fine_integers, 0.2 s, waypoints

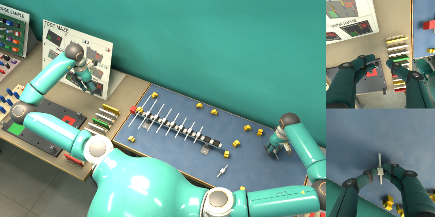R 504 -350 18, 1 0 -100, -68 73 0, 10, tips 0 -15 146, 12 12 147, -12 12 147. L 362 487 169, 0 1 -100, -28 -96 -1, 24, tips 0 21 145, 12 -20 146, -12 -20 147. Base. Camera -244 -263 1262, 49 30 -82, 45 -89 -5
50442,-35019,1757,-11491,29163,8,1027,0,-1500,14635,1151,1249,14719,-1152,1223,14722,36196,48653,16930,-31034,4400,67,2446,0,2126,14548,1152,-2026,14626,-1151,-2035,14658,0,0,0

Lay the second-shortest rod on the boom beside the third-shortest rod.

50413,-34955,1634,-11495,29186,56,0,0,-748,14282,1151,863,14465,-1152,837,14468,36213,48647,16933,-31033,4400,67,2458,0,2064,14538,1152,-2035,14621,-1152,-2043,14653,-17,-21,1
